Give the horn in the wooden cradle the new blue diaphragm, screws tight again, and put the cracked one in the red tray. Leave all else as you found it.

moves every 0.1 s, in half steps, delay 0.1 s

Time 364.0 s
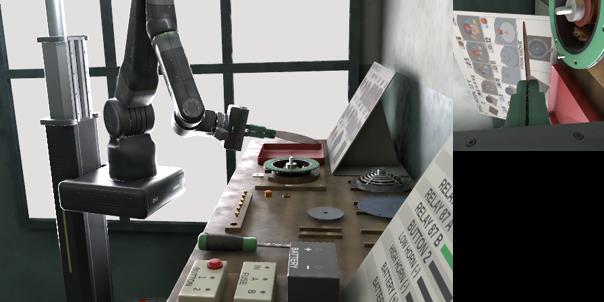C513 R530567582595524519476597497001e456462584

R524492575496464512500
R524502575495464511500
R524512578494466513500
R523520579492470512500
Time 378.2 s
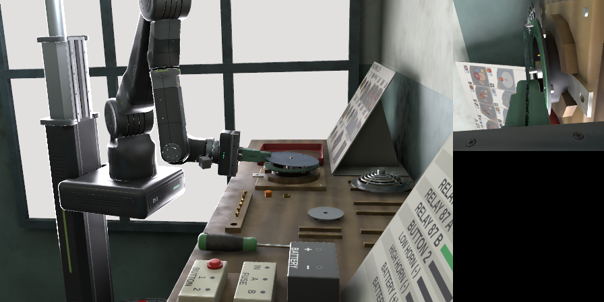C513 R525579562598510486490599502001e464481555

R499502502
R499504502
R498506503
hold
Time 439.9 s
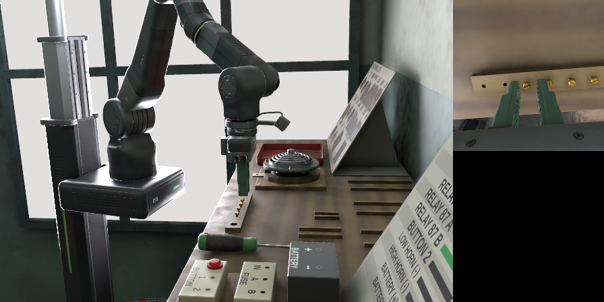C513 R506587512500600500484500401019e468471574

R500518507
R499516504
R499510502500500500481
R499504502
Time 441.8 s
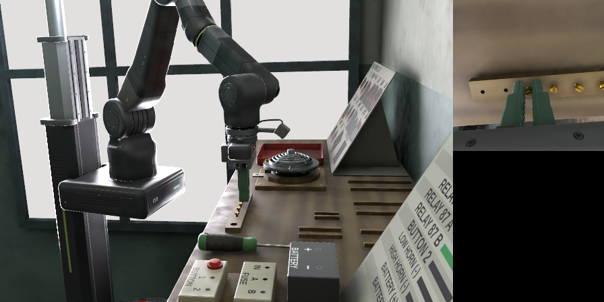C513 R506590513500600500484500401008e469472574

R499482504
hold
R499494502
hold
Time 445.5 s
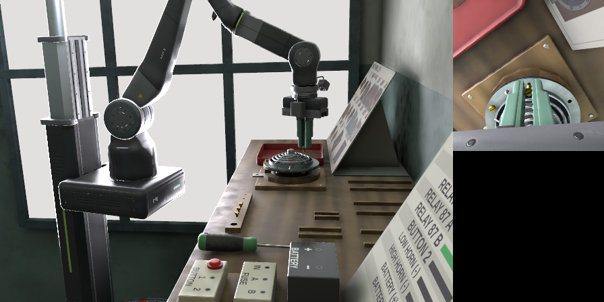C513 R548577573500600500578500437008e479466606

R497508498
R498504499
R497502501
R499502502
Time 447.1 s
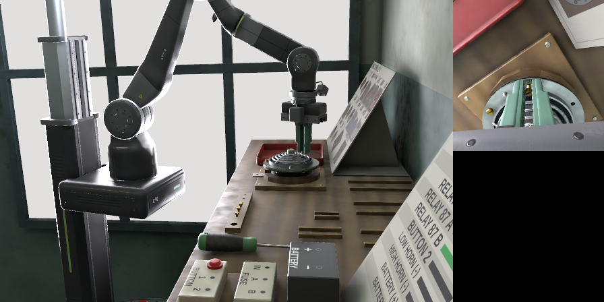C513 R547580573500600500578500437008e480467606

R501478503
R503478502
hold
R499496502
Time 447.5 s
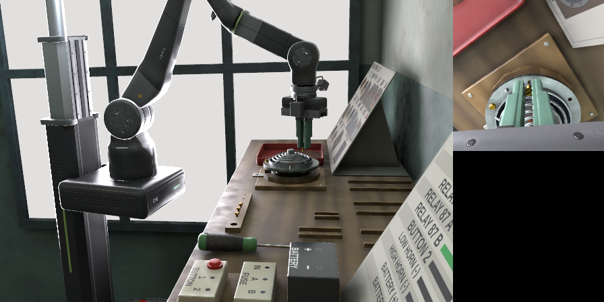C513 R548576573500600500578500437008e478466606

hold
hold
R497508498
R495516497
R497514498
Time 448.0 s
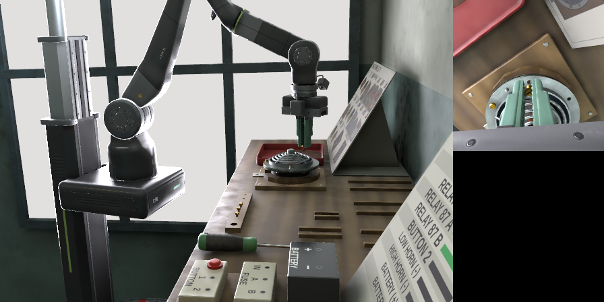C513 R547577573500600500578500437008e479466606

R498508499
R498506499
R497504501
R497502501
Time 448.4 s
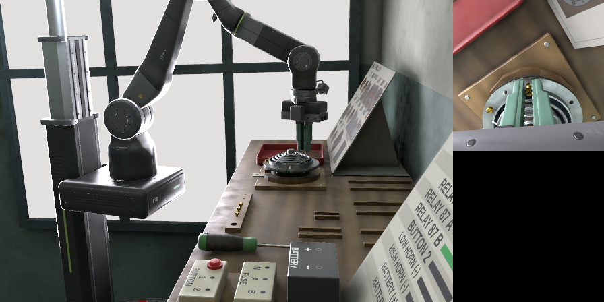C513 R547580572500600500578500437008e480467606

R499502502
hold
R497500501
R497500501
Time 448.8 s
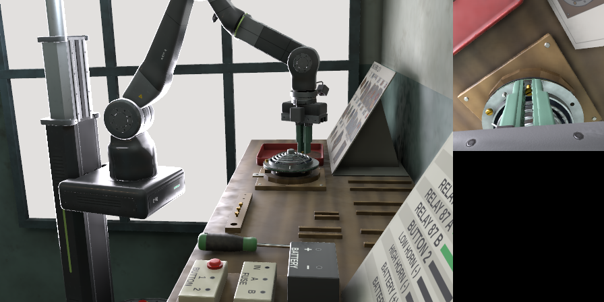C513 R547580572500600500578500437008e480467606

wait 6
R497500501
R497502501
hold
hold
hold
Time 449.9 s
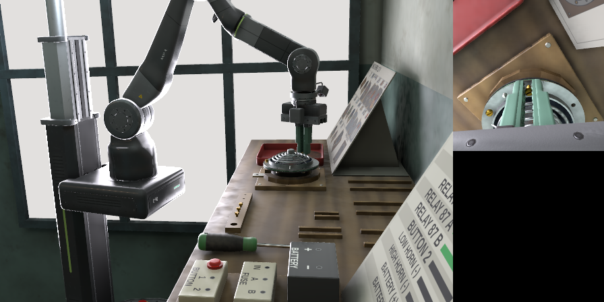C513 R547581573500600500578500437008e480467606

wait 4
R499500502
R499502502
hold
R498502499
hold
hold
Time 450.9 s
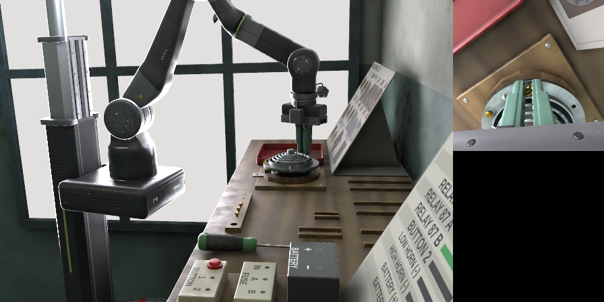C513 R547582573500600500578500437008e481467605

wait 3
R497500501
R498502499500500500515
R498502499500500500511
hold
hold
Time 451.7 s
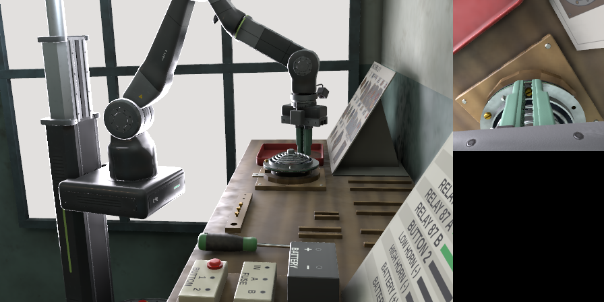C513 R547582572500600500578500437008e481468605

hold
hold
R499498502
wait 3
R498474499
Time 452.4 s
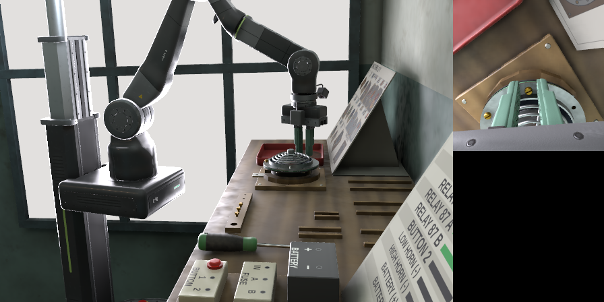C513 R547582572500600500578500437019e481468605

R495452494500502500500
R476448468500516500500
R459456440500532500500
R447468419500538500500
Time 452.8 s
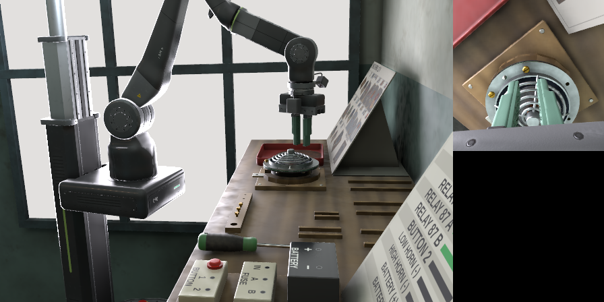C513 R543572565501600500569500428019e474464604

R440480407500540500500
R438494403500542500500
R436506402499542502500
R435514404499542502500
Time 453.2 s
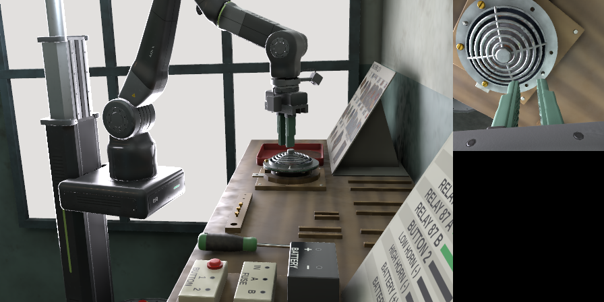C513 R530570544500600500543500410019e470464595

R435518404498542499500
R435522404498542499500
R437526405499544502500
R439532409499544502500
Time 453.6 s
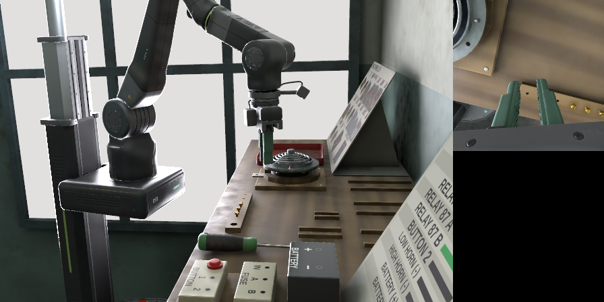C513 R516576522501600500512500401019e468467583

R439536416499542502500
R450536431500534500500
R465534449498524499500
R481526475
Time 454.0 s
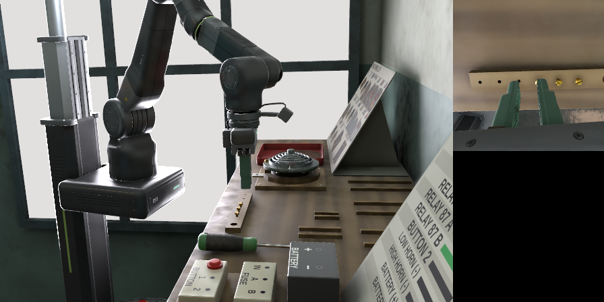C513 R505584506501600500485500401019e468472572

R495516497
R499506504
hold
R499498502
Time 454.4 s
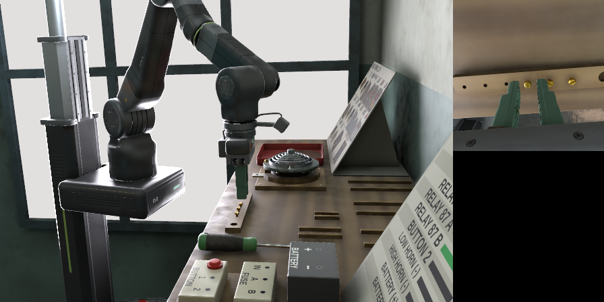C513 R505586505500600500484500401019e468473571

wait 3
R499498504
hold
R501498503
R501498503
hold
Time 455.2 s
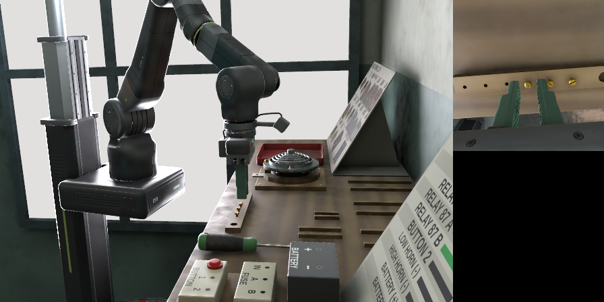C513 R505586506500600500485500401019e468473571

hold
R498510503
R498520503
R498520503500502500500
R499514502500502500481
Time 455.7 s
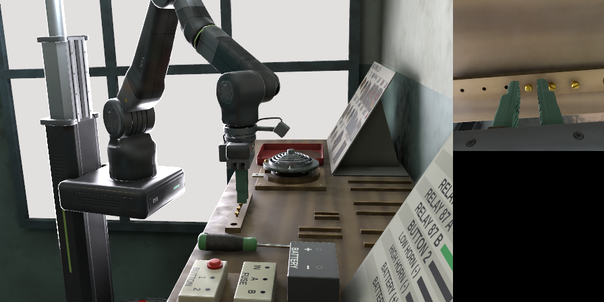C513 R505590506500600500484500401019e469474570

R499508502
hold
hold
hold
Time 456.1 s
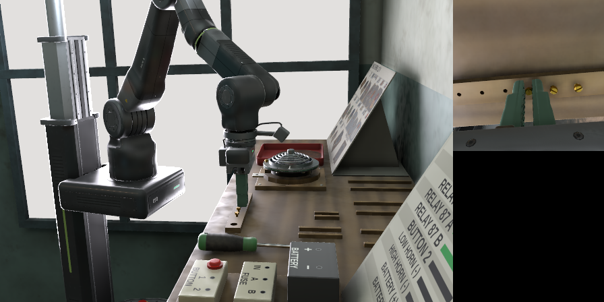C513 R505591506500600500484500401008e470474569

hold
R499492502
R499488502
R498484503
R499482504
hold
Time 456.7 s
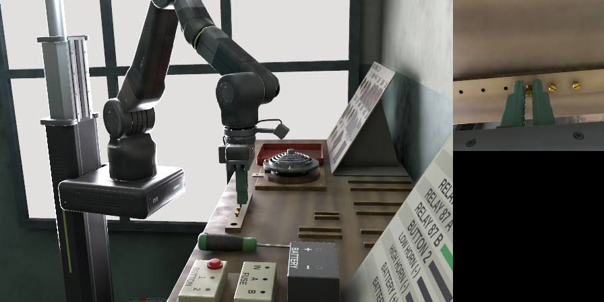C513 R505589506500600500484500401008e469473570

hold
R499498502
hold
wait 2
R499490502
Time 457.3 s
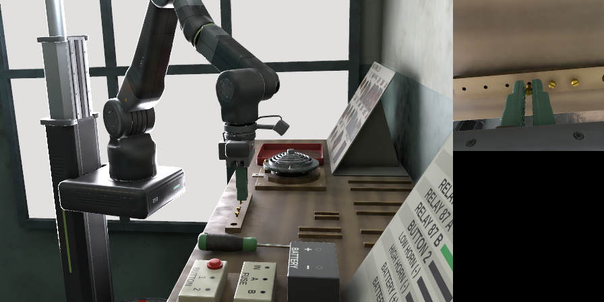C513 R505588506500600500484500401008e469473570

R504478508
R527470531
R552468555
R568470574
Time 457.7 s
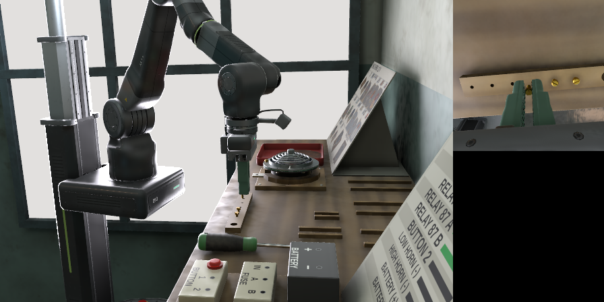C513 R509583510500600500484500401008e469470576

R575472581
R582472586
R583472587
R586474586500498500500
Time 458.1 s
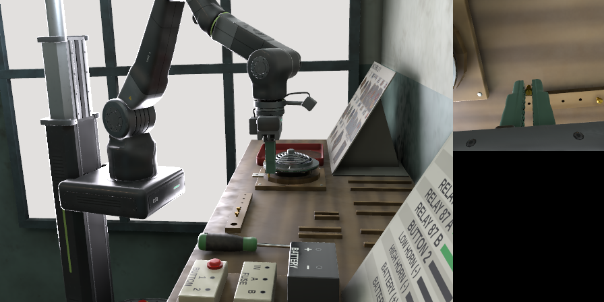C513 R526577528500600499484499401008e474468587

R586478586
R583490587
R577500585
R565508572
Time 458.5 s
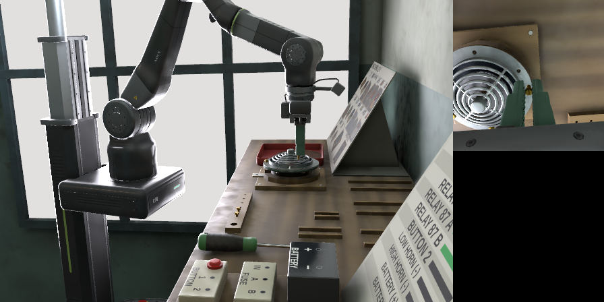C513 R545574547500600499484499401008e481470596

R549514556
R527514531
R508512510
hold
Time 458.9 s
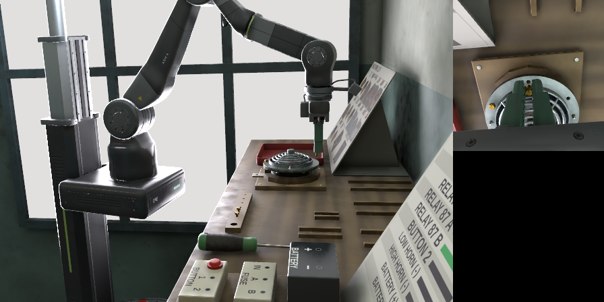C513 R554577557500600499485499401008e486472598

R497500501
hold
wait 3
R497500501
R497500498
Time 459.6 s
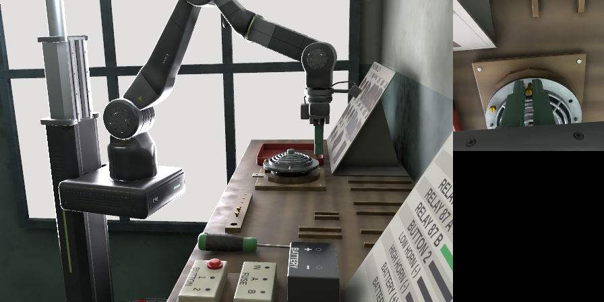C513 R554577557500600499485499401008e486472598

hold
hold
hold
R496502502
R493506503
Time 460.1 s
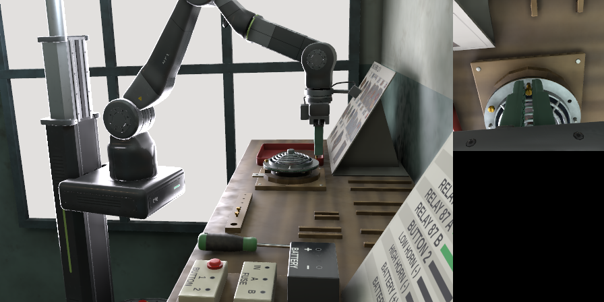C513 R554578557500600499485499401008e486472598

R494506501
R497504501
R497504501
R499504502
